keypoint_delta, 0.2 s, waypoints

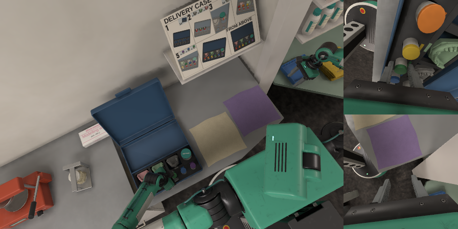R 463 1175 633, -41 91 -12, -27 0 96, 52. L -172 1318 183, 32 92 23, -58 0 81, 35. Base. Camera 1365, -13 92 37, 99 14 0

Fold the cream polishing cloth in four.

R495501497501500501501500501 L499495499 B500500500
